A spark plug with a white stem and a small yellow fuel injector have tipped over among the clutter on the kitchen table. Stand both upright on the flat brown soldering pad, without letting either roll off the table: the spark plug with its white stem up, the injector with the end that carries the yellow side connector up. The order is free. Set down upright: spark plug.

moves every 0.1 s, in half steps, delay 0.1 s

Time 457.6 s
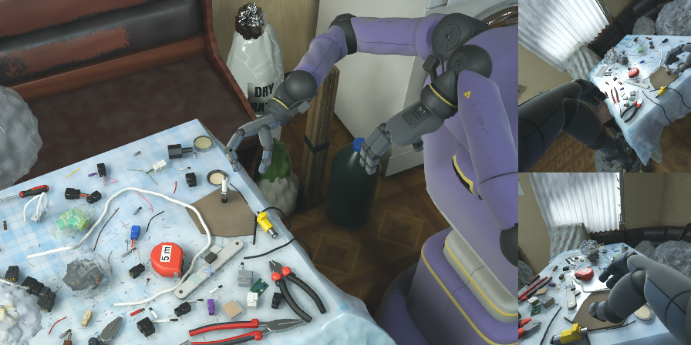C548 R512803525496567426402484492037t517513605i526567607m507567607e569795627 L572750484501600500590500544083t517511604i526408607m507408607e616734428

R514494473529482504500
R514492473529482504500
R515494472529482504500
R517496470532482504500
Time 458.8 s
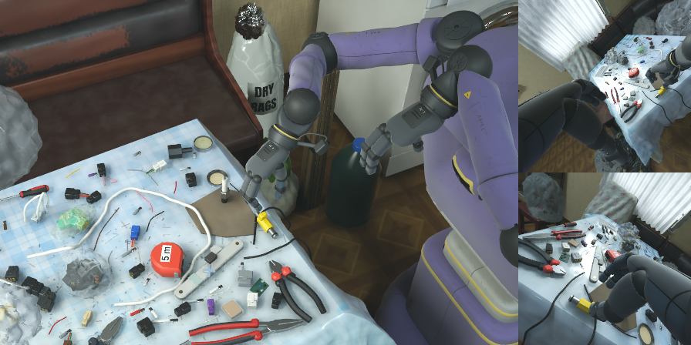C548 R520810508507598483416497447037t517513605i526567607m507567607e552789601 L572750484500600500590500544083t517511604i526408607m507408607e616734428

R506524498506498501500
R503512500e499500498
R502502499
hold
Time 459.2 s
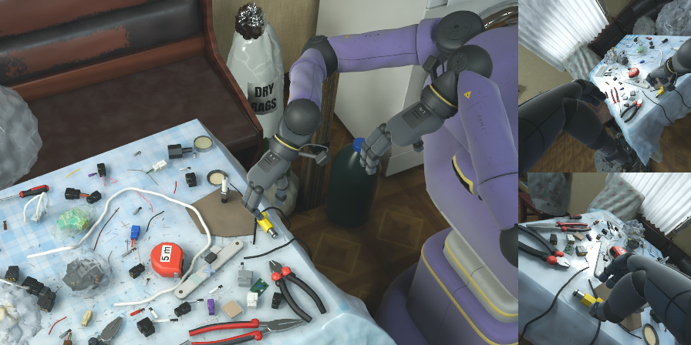C548 R521814508506599487416498445037t517513605i526567607m507567607e552790599 L572750484500600500590500544083t517511604i526408607m507408607e616734428

hold
hold
R503510497497500503500t500506500i500495500m500495500
R505524496495498507500
R506532495496498508500i500495500m500495500
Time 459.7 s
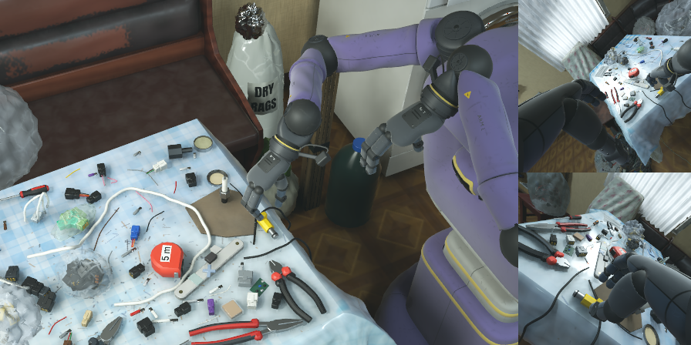C548 R521815507505599486416497445036t517514606i526566607m507566607e552790599 L572749484500600500590500544083t517511604i526408607m507408607e616734428

R505532493496500508500m500499500
R503530495497500505500t501509498i500493498m500497499
R504526499t500503499i500497499
R503518500t501510498i500492498m500495499
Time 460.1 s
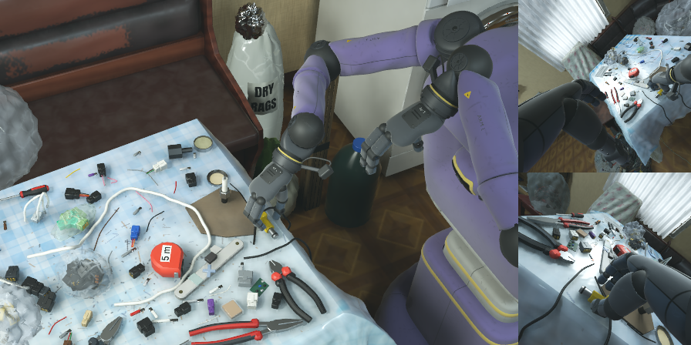C548 R521823506501599484417491445025t517520605i526561606m507561606e554795600 L572750484500600500590500544083t517511604i526408607m507408607e616734428

R501514502t499496501i500502501m500502501
R501508502m500502501
R503506500t499493502m500504501
hold
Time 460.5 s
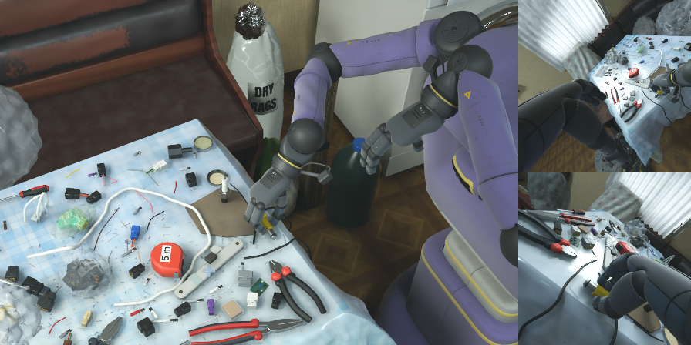C548 R521827506500599483417491445021t517522605i526559606m507559606e555796601 L572750484500600500590500544083t517511604i526408607m507408607e616734428

Rt500499500i500501500m500501500
hold
hold
Rt500506500i500496500m500496500
hold
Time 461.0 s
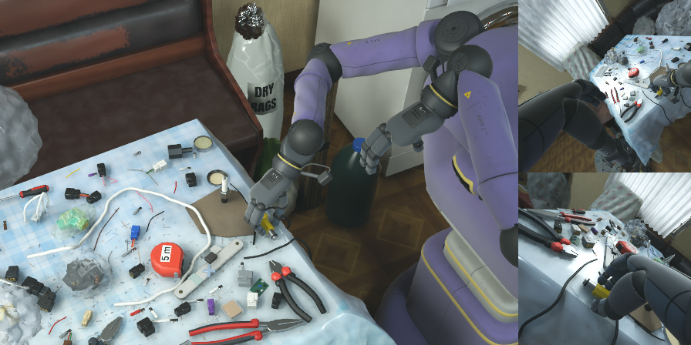C548 R521827506500599483417491445025t517520606i526560606m507560606e555797601 L572750484500600500590500544083t517511604i526408607m507408607e616734428

Ri500496500m500496500
Rt500505500i500495500m500495500
Rt500499500i500501500m500495500
Ri500501500m500495500
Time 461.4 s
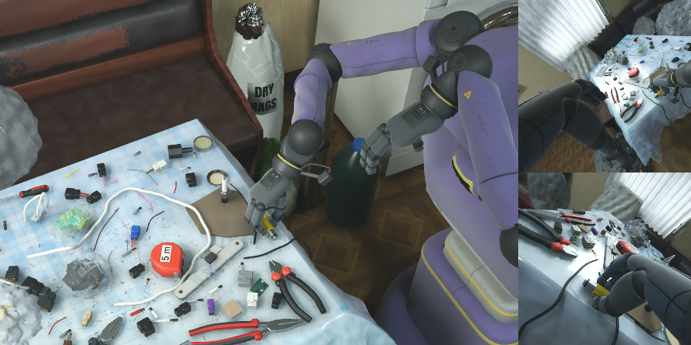C548 R521827506500599483417491445018t517524606i526557607m507557607e555797601 L572750484501600500590500544083t517511604i526408607m507408607e616734428

Rm500494500
hold
hold
Rm500494499
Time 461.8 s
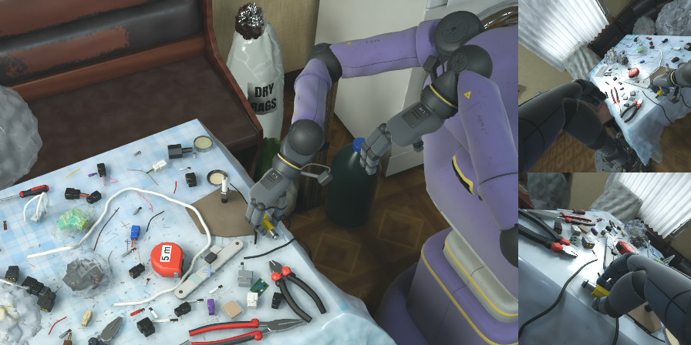C548 R521827506500599483417491445018t516522606i526556607m507556607e555797601 L572750484500600500590500544083t517511604i526408607m507408607e616734428

hold
hold
Rt501506499i500496499m500497499
Rt502516496i500490496m500494498
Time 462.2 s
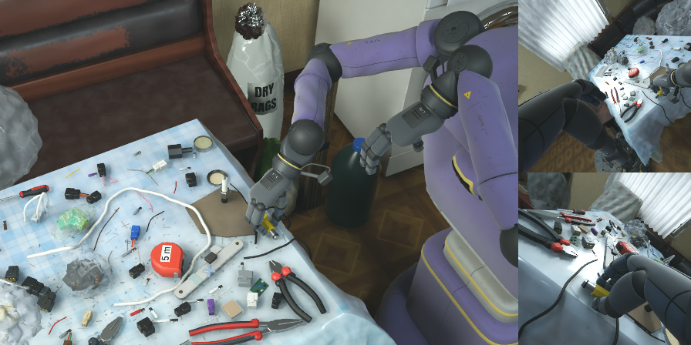C548 R521827506500599483417491445018t516522606i526556607m507556607e555797601 L572750484500600500590500544083t517511604i526408607m507408607e616734428

Rt503524492i500484493m500491497
Rt503525490i500482492m500490496
hold
hold
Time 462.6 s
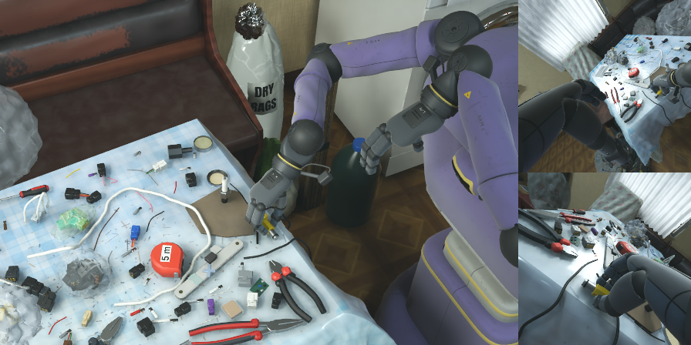C548 R521827506500599483417491445014t517526605i526555607m507555607e555797601 L572750484500600500590500544083t517511604i526408607m507408607e616734428

R500482500
R500466500501500502500m500490496
R499456498505496509500
R500458500510490518500
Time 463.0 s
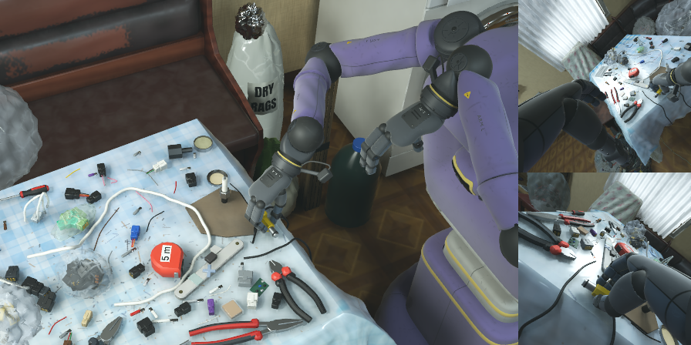C548 R521824506500599484417491445013t517526605i526555607m507555607e554795601 L572750484501600500590499544083t517511604i526408607m507408607e616734428

R500460497513486525500
R499466498517486527500
R497468497517484527500e490476491
R496472498516484528500e491476495
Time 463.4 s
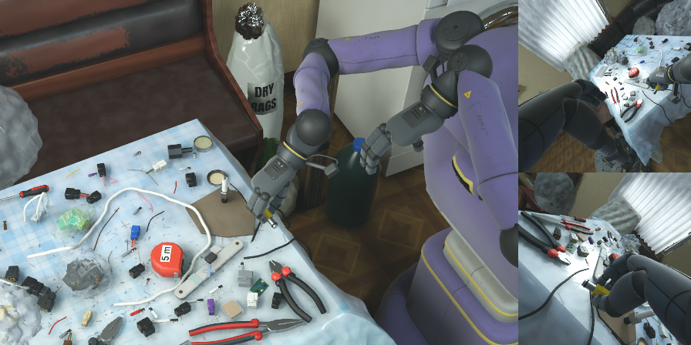C548 R520816506485599493425483436013t517526605i526555607m507555607e552792599 L572750484500600500590500544083t517511604i526408607m507408607e616734428

R493474501517484530500e492482496
R493476501519484529500
R494478499517484527500
R496482501516484528500
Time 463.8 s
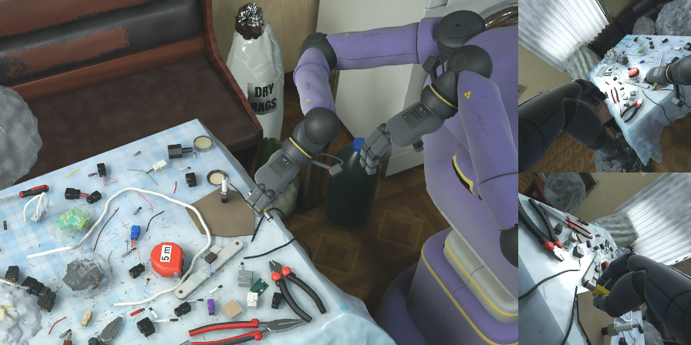C548 R518811506464593502438477425013t517526605i526555607m507555607e550787598 L572750484501600500590499544083t517511604i526408607m507408607e616734428

R494486502516484528500
R493488501516484528500
R492492499517486527500
R491496502519486529500
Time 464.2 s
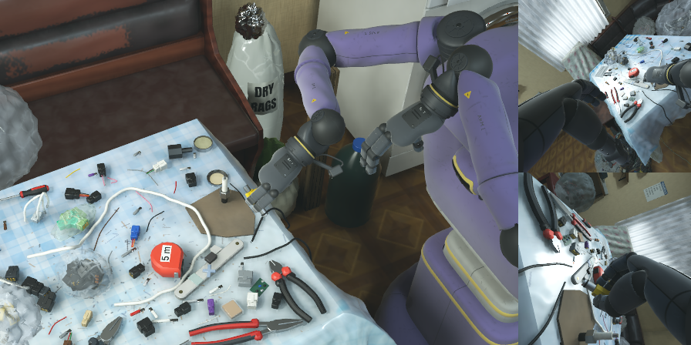C548 R516808507444583507453475416013t517526605i526555607m507555607e550785599 L572750484500600500590500544083t517511604i526408607m507408607e616734428

R493498501516484528500
R493500501516484528500
R493502504516484528500
R491506505517484530500
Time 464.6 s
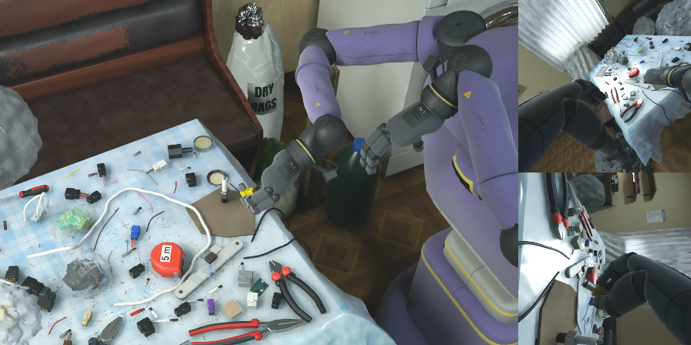C548 R513808507427568509468478408013t517526605i526555607m507555607e550785600 L572750484500600500590500544083t517511604i526408607m507408607e616734428

R493510504519484529500
R493512501517484527500e501500504
R493512501516484528500e502500506
R494514502516484528500
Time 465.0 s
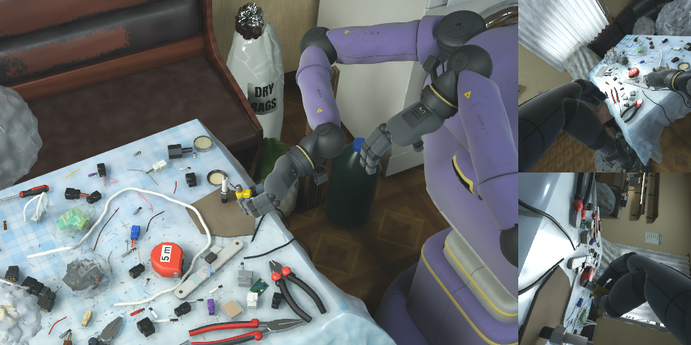C548 R510810507413550507483485403013t517526605i526555607m507555607e551785602 L572750484500600500590500544083t517511604i526408607m507408607e616734428

R497516503517486527500
R498518501517486527500
R498518501513486525500
R498516504511490519500
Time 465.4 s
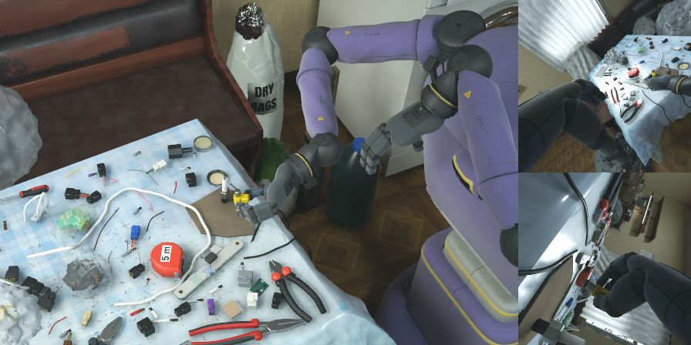C548 R509813508404529501497495400013t517526605i526555607m507555607e552787604 L572750484500600500590500544083t517511604i526408607m507408607e616734428

R500520503507494512500
R500524500
R502516499
hold
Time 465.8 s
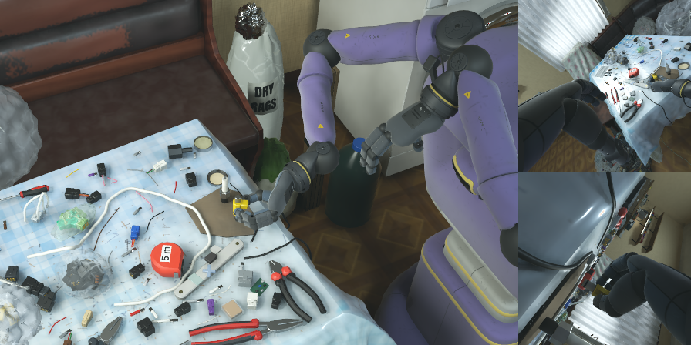C548 R508818508402520498502500400013t517526605i526555607m507555607e553790605 L572750484500600500590500544083t517511604i526408607m507408607e616734428

hold
hold
R502498499
R502502499
R500506500
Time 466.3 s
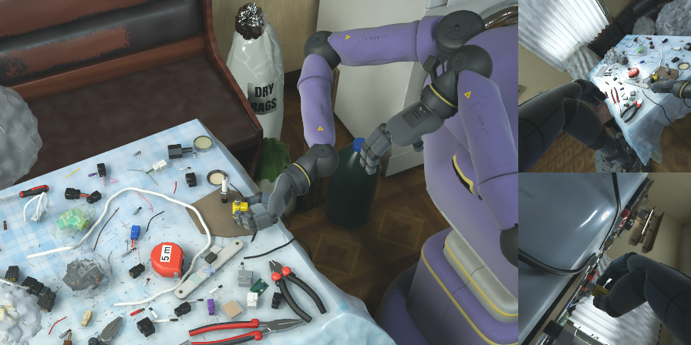C548 R508819508402520498502500400013t517526605i526555607m507555607e554790604 L572750484500600500590500544083t517511604i526408607m507408607e616734428

R500508500
R502508499
R502506499
R503496500
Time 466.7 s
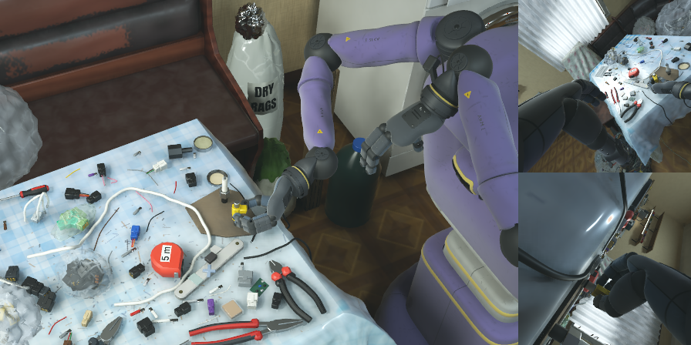C548 R508821508402520498502500400013t516526605i526555607m507555607e554791604 L572749484500600500590500544083t517511604i526408607m507408607e616734428

hold
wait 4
Rt503523492i500483493
Rt501511497i500492497m500495499
R503496500t500499500i500501500m500501500
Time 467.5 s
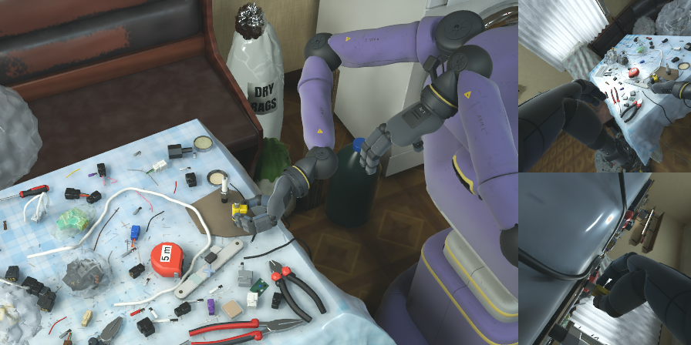C548 R508821508402520498502500400013t517526605i526555607m507555607e554791604 L572750484501600500590500544083t517511604i526408607m507408607e616734428

Rt500498500i500503500m500503500
Rt500496500i500505500m500505500
Rt500489500i500511500m500511500
Rt500487500i500512500m500512500
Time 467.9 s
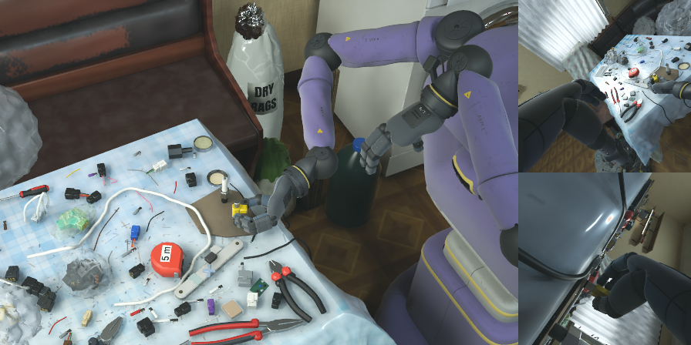C548 R508821508402520498502500400019t517523605i526558607m507558607e554791604 L572750484500600500590500544083t517511604i526408607m507408607e616734428

Rt500490500i500509500m500509500
Rt500496500
Ri500501500m500501500
hold
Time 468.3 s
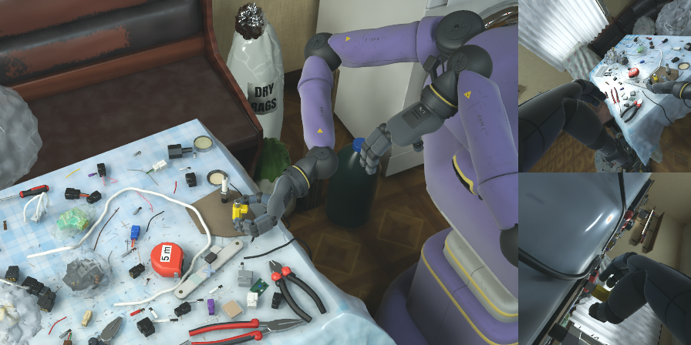C548 R508821508402520498502500400041t516512606i526569607m507569607e554791604 L572750484500600500590500544083t517511604i526408607m507408607e616734428

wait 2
R508494501
R520490499
R534484500
R548478502
R558462501
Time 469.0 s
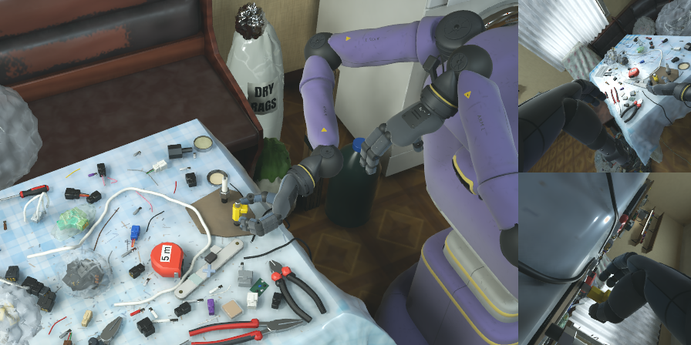C548 R512819508402520498503500400041t516512606i526569607m507569607e554791605 L572750484501600500590500544083t517511604i526408607m507408607e616734428

R567444499
R564436499
R550444497e488482489
R531458497
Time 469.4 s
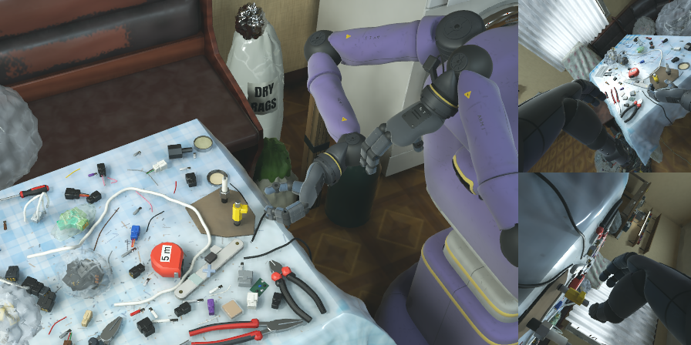C548 R525809508402520497503500400041t516512606i526569607m507569607e554790605 L572750484500600500590500544083t517511604i526408607m507408607e616734428

R519472497
R509484498
R504492499
hold
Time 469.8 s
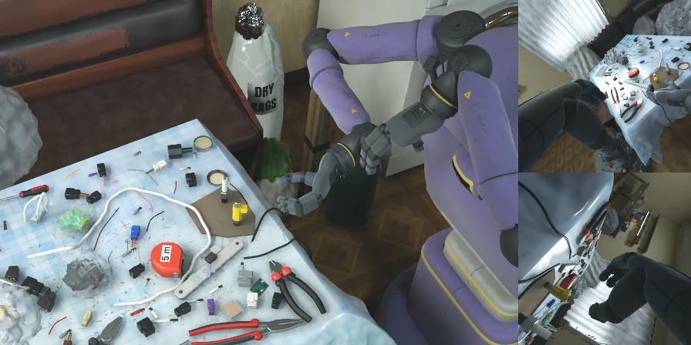C548 R529803508402520498502500400041t516512606i526569607m507569607e552788603 L572750484501600500590500544083t517511604i526408607m507408607e616734428

hold
hold
hold
hold
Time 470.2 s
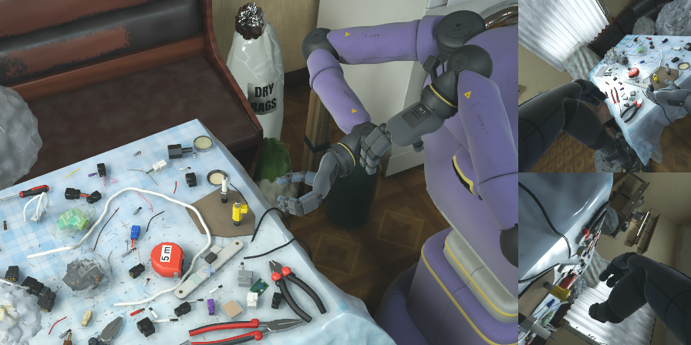C548 R529803508402520498502500400041t516512606i526569607m507569607e552788603 L572750484500600500590500544083t517511604i526408607m507408607e616734428

hold
hold
hold
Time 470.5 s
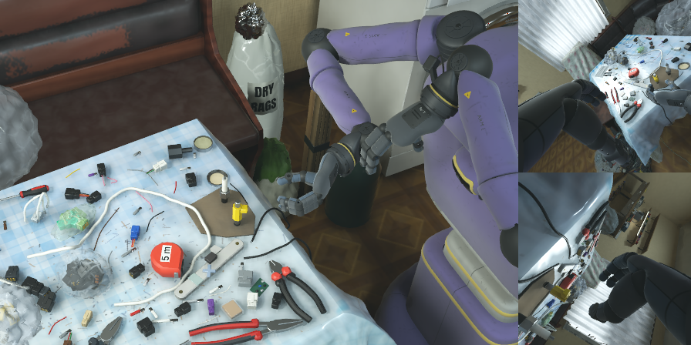C548 R529803508402520498502500400041t516512606i526569607m507569607e552788603 L572750484500600500590500544083t517511604i526408607m507408607e616734428

hold
hold
hold
hold
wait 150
done
